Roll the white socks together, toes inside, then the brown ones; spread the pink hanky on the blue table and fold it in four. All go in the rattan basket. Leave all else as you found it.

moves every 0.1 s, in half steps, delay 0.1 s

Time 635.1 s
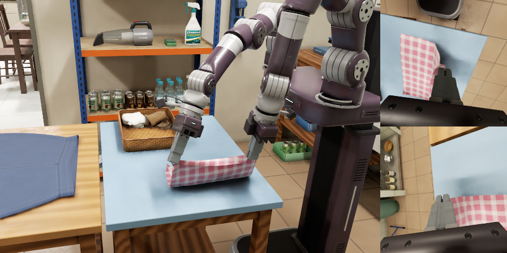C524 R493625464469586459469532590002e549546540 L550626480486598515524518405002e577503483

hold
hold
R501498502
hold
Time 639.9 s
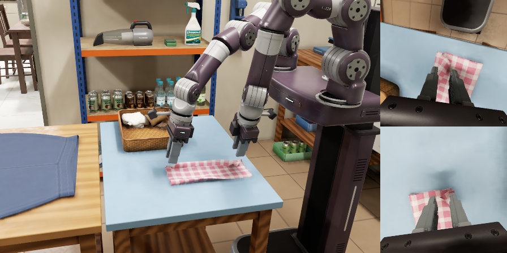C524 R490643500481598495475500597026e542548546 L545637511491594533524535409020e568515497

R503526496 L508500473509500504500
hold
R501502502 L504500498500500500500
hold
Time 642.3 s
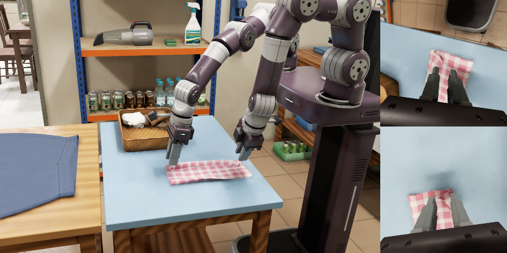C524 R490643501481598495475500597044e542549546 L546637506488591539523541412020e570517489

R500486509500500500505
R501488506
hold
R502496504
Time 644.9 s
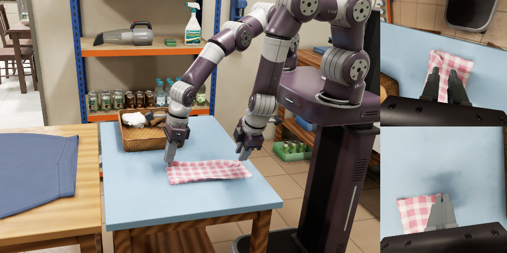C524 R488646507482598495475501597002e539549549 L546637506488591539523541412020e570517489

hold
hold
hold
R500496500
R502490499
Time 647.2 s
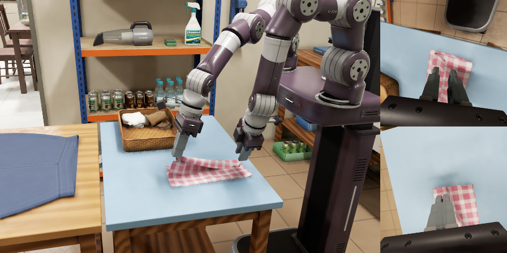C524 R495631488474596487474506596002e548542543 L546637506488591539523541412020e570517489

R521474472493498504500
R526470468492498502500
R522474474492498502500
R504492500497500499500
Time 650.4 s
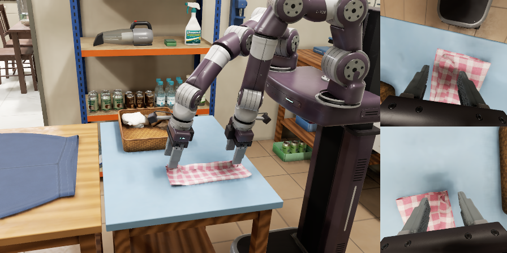C524 R490643502478597509475486596056e542552542 L541642514489596526524528407056e566520500

R503498501500500500497 L501498502500500500497
L502498499498500501500
R504498498498500501484 L503500496495500503484
R505500493495500498500 L503502489488498507500
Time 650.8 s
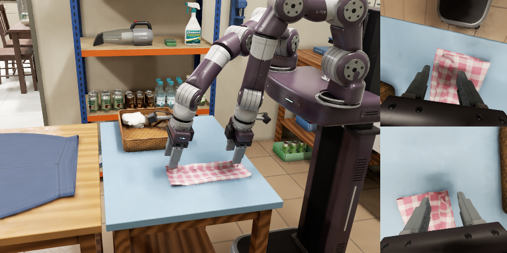C524 R490643502478597509475486596039e542552542 L541642513489596525524527407039e566519500

R506500485494500497483 L504502482480498509483
R507500483494500497500 L505502479476498511500
R508500482492500498487 L504504477475496513487
R507502480491500496500 L504506477477496513500
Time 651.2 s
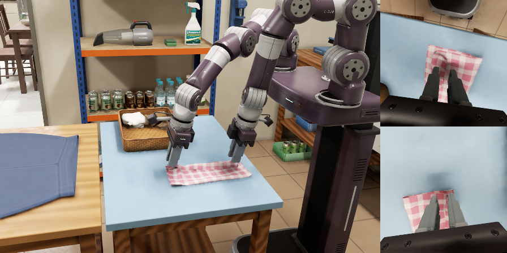C524 R491644499480598505475490596006e542552542 L541643509482598512524516404006e572520503

R507504483492500498500 L503506480479498512500
R504516491495500498500 L502516487485498506500
R504526498 L502524495
R500524500 L502522499
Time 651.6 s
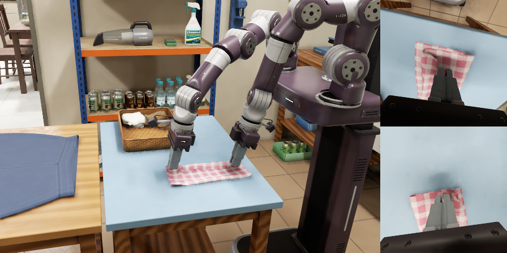C524 R492646496482598500475495597004e542554541 L542646506476597499525506403004e581524505

R500512500 L501512502
R501502502
hold
hold
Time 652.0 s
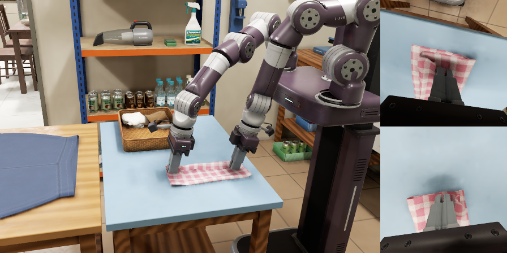C524 R492649496482598500475495597004e541557541 L542648505476597499525506403004e581528506

L501500502
hold
hold
R501500502
R503502501 L503500501
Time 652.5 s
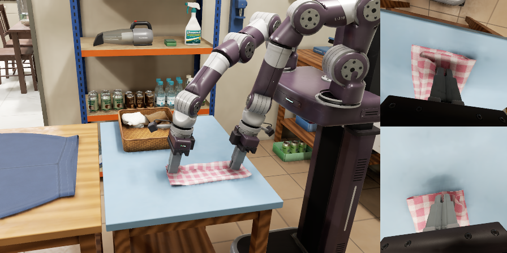C524 R491649496482598500475495597004e541557541 L541648505476597499525506403004e581528506

R503504501 L503502501
R501504502 L501504502
R501504502 L501504502500500500500
R502502504500500500510 L502502504500500500514
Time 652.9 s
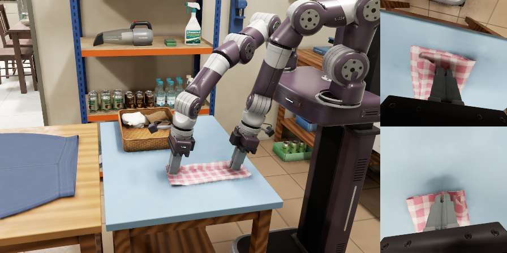C524 R492650496482598500475495597004e541558541 L542649505476597499525506403004e580528506

R501502506 L502502508
R500502512500500500513 L499502514500500500513
R499502514 L498502517
R497504515500500500510 L496502518500500500514
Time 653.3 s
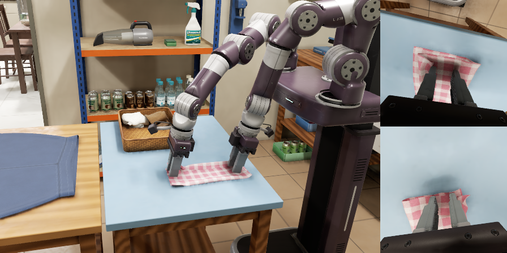C524 R491651497482598500475495597025e541558541 L541650507477597499526505403031e580529506

R497504515 L496502518
R497504515500500500511 L496502518501500502513
R497504515 L496502518
R499504514502500499510 L496502518503500501513
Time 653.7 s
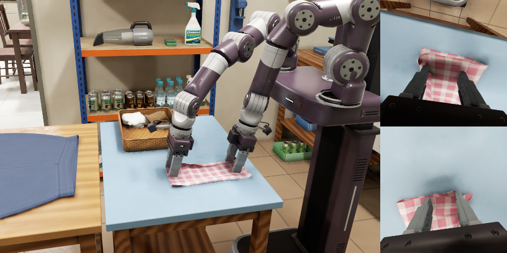C524 R491651499482598499475496597046e540557543 L541650510476597499526505403059e579529509

R500502516 L496502518
R499504514 L498502517
R500504512 L498502513
hold
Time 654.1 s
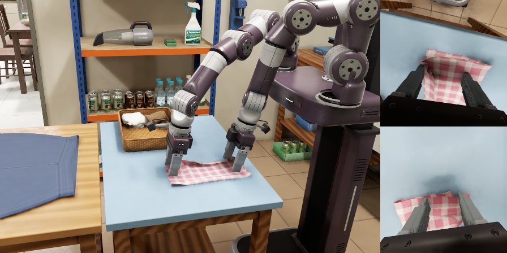C524 R490651501482598499475496597056e540555544 L540650513476597499526505404072e578529510

hold
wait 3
R500502504 L499500503
R500496504 L499496503
R501482506 L500482504
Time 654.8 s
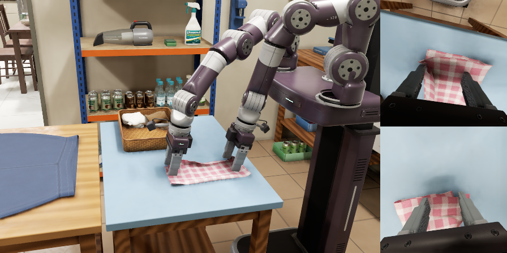C524 R490651502483598499475496597056e540555544 L540649514476597499526505404072e577529511

R503468505501500502496 L501466502501500502497
R503458505 L501456490501504502497
R506460506500500500493 L503454473501508502494
R506470506 L505460451502512504500
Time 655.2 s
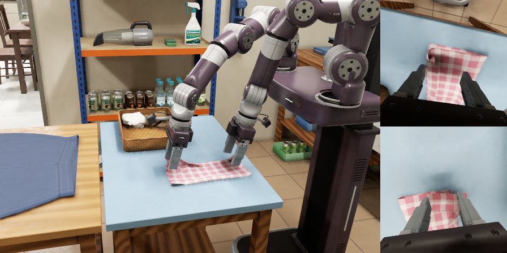C524 R490645503482598500475496597045e540550545 L540643512475597500524506403064e579523510

R509480504502500499493 L506466435501516506495
R516486505 L506472428501520506500
R525488504501500497491 L506476428503522505497
R541494505502500495500 L507484434503522505500e499488453
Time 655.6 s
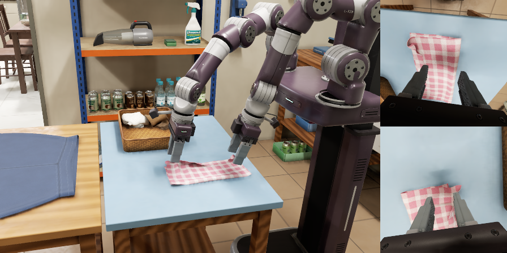C524 R492641504482598500475495597029e542545546 L540636499472596506511509401056e584518502

R559500504502500492491 L506490440502524504497e489492451
R570502503504500491500e527486499 L503494443504526503500
R574506505503500489493e529490498 L506496444504526503497
R566502505503500489500 L506494449504524503500
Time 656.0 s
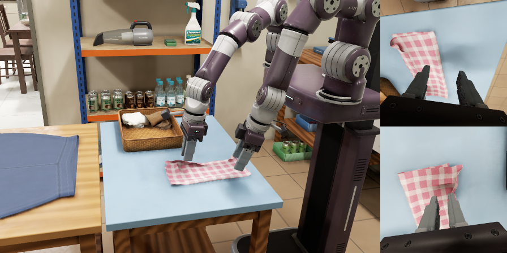C524 R504641504487599502475495597013e546541545 L541634487471595515493514401050e584516492

R559500504504500491500 L505494456502522504500
R540500503503500494500 L504498470501514502500
R522500502 L502498487500506500500
R508498502 L501498497
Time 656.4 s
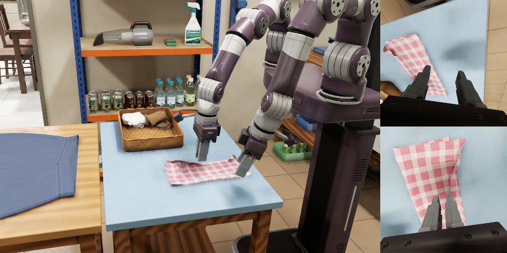C524 R514641504493600504474494596013e550538544 L542633479472594521480516403050e583517483

hold
hold
hold
R503506501499500498496
R504514503497502499494
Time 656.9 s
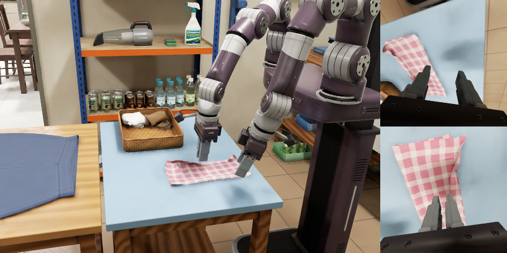C524 R515641504493600504474494596013e551538544 L542633478472594521480515403050e582517483

R506530503497502499500
R506538503
R505532502
R503514501
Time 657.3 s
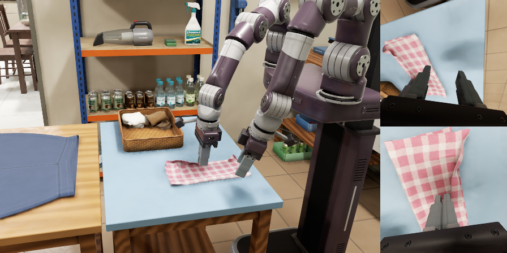C524 R516647505494600504475495597004e550542544 L542633478472594521480515403050e582517483

R501504502
hold
hold
hold
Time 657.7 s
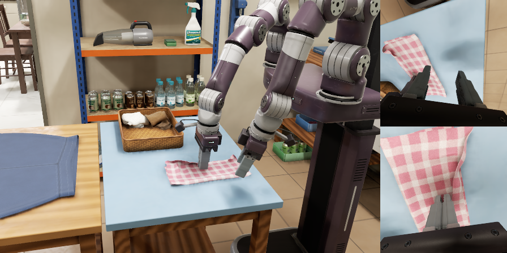C524 R516649504494600503475495597004e550544543 L542633478472594521480515403050e582517483

hold
R501500502
R501502502
R501502502
R501502502
R501502502
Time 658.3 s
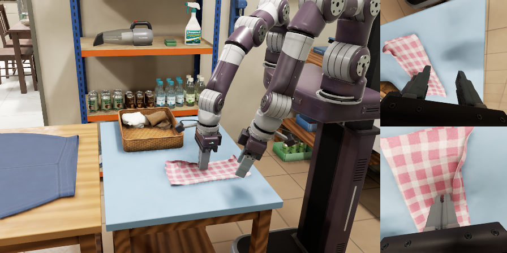C524 R516650504494600503475495597004e550544543 L542633478472594521480515403050e582517483

R501502506500500500511
R501502511
R499502514500500500511
R497502515
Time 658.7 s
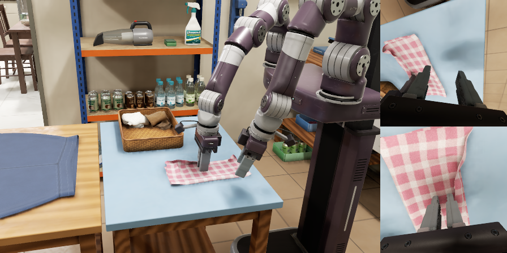C524 R516651505494600503475495597015e549544543 L542633478472594521480515403050e582517483

R497502515498500501512
R498504517
R498504517500500500512
R498502517
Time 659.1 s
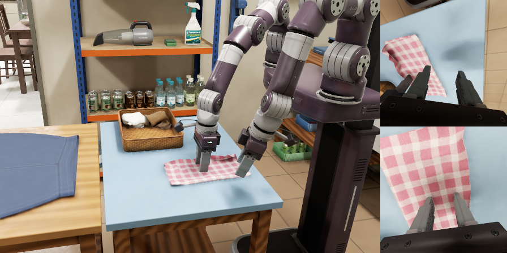C524 R515651508494600502475496597039e549544545 L542633478472594521480515403050e582517483

R498502517502500499511
R499502519
R499504514
hold
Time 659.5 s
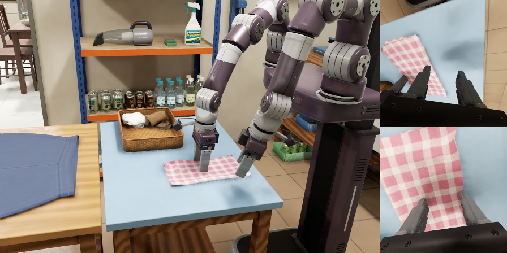C524 R514651510494600502475496597062e548543546 L542634478472594521480515403050e582517483

hold
R503502505
hold
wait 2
R503498505
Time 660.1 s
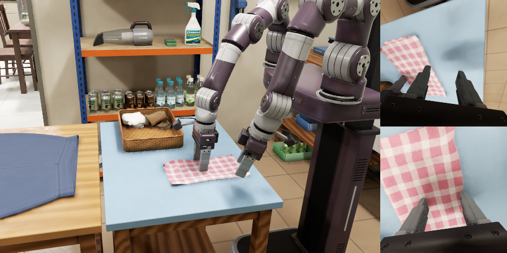C524 R514651511494600502475496597062e548542547 L542633478472594521480515403050e582517483

R503484505 L501498502500502500500
R502470504500506500497 L497498504498504501500
R501468506495520496500 L492500507498514501500
R503474510492534493500 L484502513496522502500
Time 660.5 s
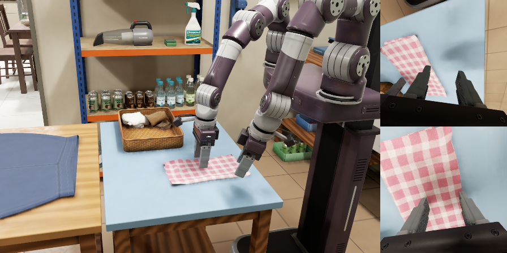C524 R514647511495600502478497598059e548540547 L541634479472594521478515404050e582517483

R501482511490546490500 L479502516497530504500
R501486511488552491500 L475502516496534505500
R502486512487554489500 L475504516496536505500
R504486511487554489496 L476504515496536505500
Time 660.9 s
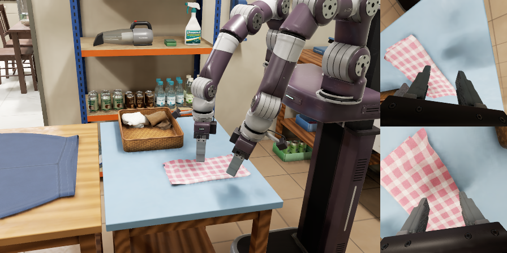C524 R514644513501600495512505599059e547536551 L536635481475594525456512411050e579518483

R504486511487554489500 L476502515496536505500
R504488511487552489500 L475502516496536505500
R500488509489552488500 L476504518496536505500
R501492506488552486500 L476506518496536505500
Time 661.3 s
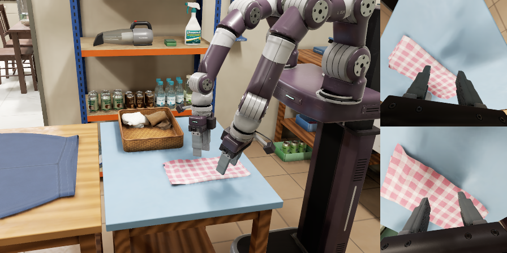C524 R515642515505599485549511586055e546532556 L531636484480594528434508425050e574521484

R504498503490554485500 L478510521496540505500
R508502498491554484496 L479514525497542506500
R507502496493554483500 L479516525498542508500
R507504496491552484500 L479516525498542508500
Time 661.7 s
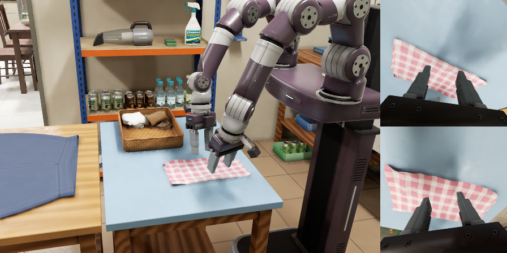C524 R516641515508597476580509560051e545531558 L526638489485594531415504447050e569525485

R507504496491550484500 L479514523498540508500
R505504497492544486500 L482510521497536506500
R504502498495530491500 L489506513497524504500
R503500501497514495500 L495502507499512503500
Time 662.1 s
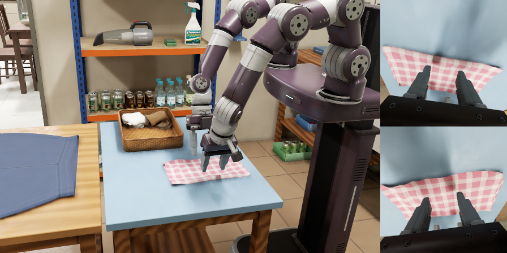C524 R516642514508594468596502529051e545532560 L522642493490594532404499473050e565529487

R503498501499504498500
hold
hold
L501500502
R501500502
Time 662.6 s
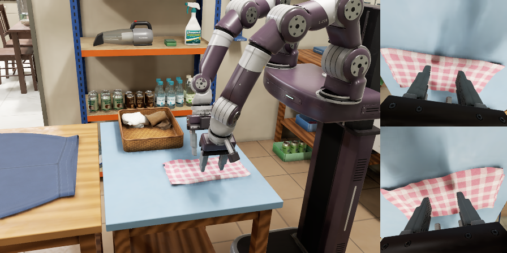C524 R517642514508594467597501526051e545532560 L521642494490594533403498475050e564530487

R500506500 L501506502
R501514497499502498500 L501514502
R501526497 L499528503501498497500
R498532496 L499536503
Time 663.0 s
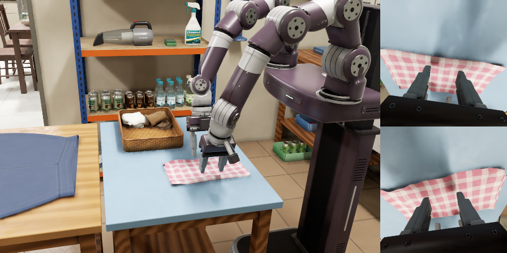C524 R516644513508594467597500525051e544534560 L521644494490594533403498475050e563532487

R499526498 L498528501
R500514500 L500514500
R504504503 L503502501
hold
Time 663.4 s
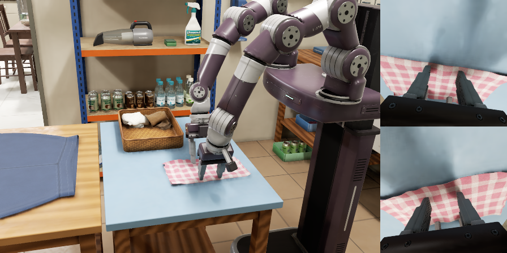C524 R516650513509594467597500525051e543539559 L521649494491594533403500475050e561537486

hold
hold
hold
hold
R501500502 L501500502
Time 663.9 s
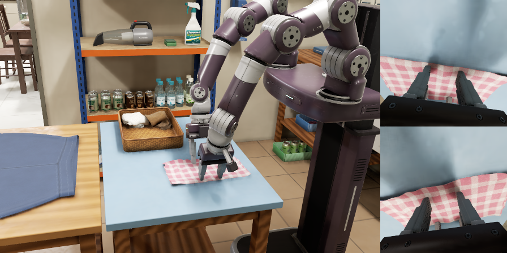C524 R516650513508594467597500525051e543539559 L521650494491594533403500474050e561537486

R501502502 L501502502
R501504502 L501504502
R501504502500500500497
R501506502
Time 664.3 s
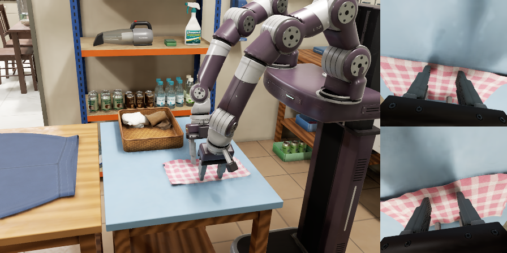C524 R516650513508594467597500525051e543539558 L521650494491594533403500474050e561537486

hold
R500506500500500500490 L501506502500500500490
L500504500500500500490
R498504501500500500490 L498504501500500500490
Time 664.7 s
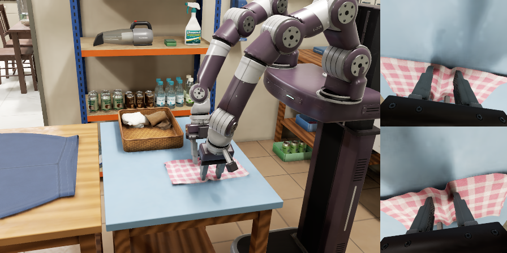C524 R516650513509594467597499525038e542540558 L521650494491594533403500475041e561537486

R497504499498500501490 L496504500500500500490
R497504499498500501490 L496504500498500501490
R498506501501500502490 L498504501498500501490
R498506501501500502491 L498504501500500500490
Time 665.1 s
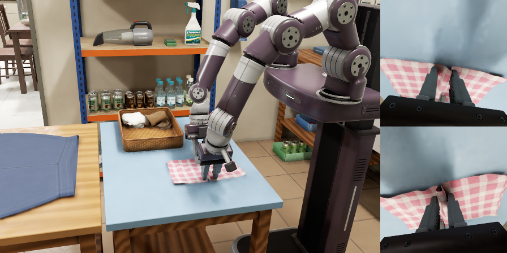C524 R515650513509594466597500525019e542540559 L520650494491594533403500475021e561537486

R498504501500500500491 L498504501501500502490
R498504501500500500494 L498504501501500502492
R498504501500500500494 L500504500500498500494
R501504502500500500495 L500504500500500500495
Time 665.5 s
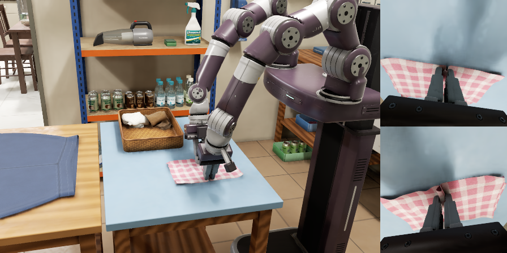C524 R515650513509594467597500525010e542540558 L520649493491594533403499475007e561537486

R501504502500500500495
R501504502501500502495
hold
hold
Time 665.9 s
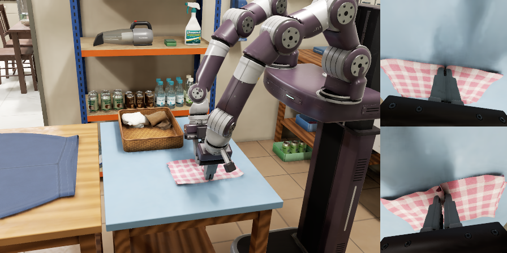C524 R515650512509594467597500525010e542540558 L519650493491594533403499475003e560537486

R501502502 L501502502
R498496501 L501496502
R494476501499500503500 L497478499498500501500
R491452500498500505500 L492454498497498504500
R488430500498500508500 L487432498497498506500
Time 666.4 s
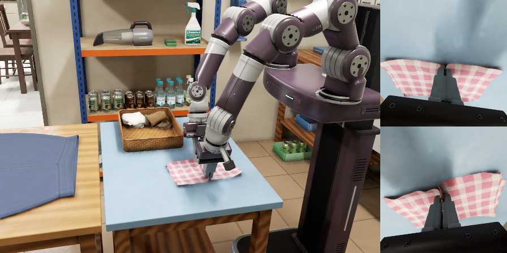C524 R514647512508594466597501525007e542538559 L518647493490594533403499475003e561536486

R487418501499498510500 L487420501498500508500
R481406503498498513500 L483408502497502511500
R480398504496500514500 L480398504496502514500
R482400508498500513500 L481398506496500514500
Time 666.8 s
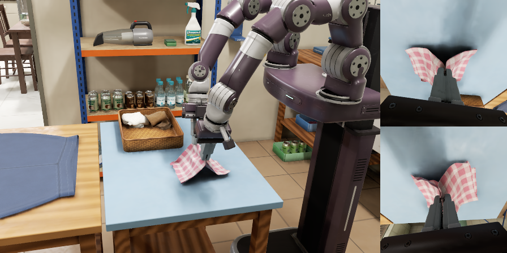C524 R510630512500593464596510525007e546526562 L515630493483594531404491475003e566524489

R484408509498500513500 L483408507498500513500
R489436506499500510500 L489436506498500508500
R495468503 L495466503
R498490501
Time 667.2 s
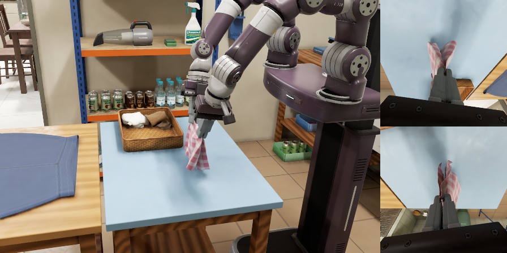C524 R507614513492592463595518525007e552514567 L512614494476593528405483475003e574513492

hold
hold
hold
hold
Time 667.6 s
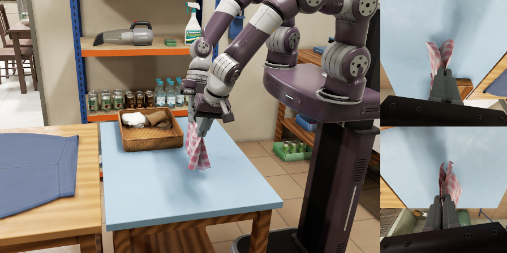C524 R507613513493593463595518525007e552513567 L512613494476593529405484475003e574512492

hold
R501498502
L502498499
hold
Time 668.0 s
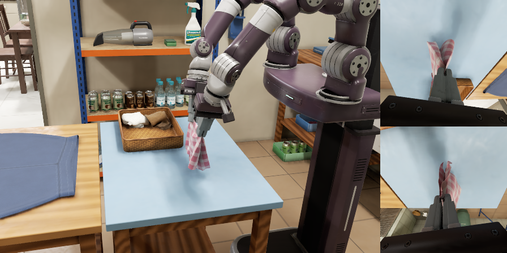C524 R507613513493593463595518525007e552513567 L512613494476593529405483475003e574512492

hold
hold
hold
hold
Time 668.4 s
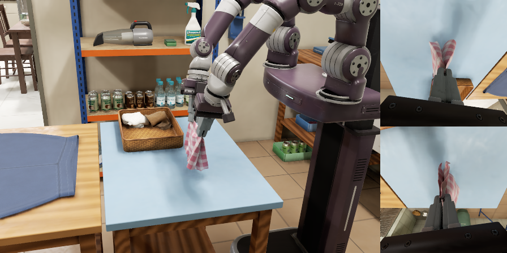C524 R507613513493593463595518525007e552513567 L512613494476593529405483475003e574512492

hold
hold
hold
hold
